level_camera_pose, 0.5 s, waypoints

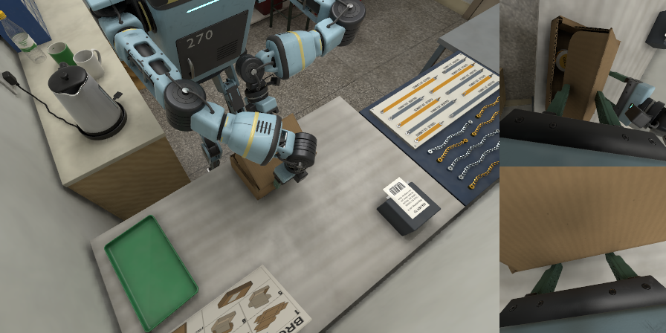R 104 754 355, -6 99 10, 82 -1 58, 80. L 45 674 483, 28 87 -41, 50 -50 -71, 48. Base. Camera 816, -2 88 47, 100 3 0
R526689339494599510582499558080 L511669371528587459550450429048 B500500500

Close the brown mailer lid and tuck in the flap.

R526689339494599511581499558080 L510675372535578449545438436041
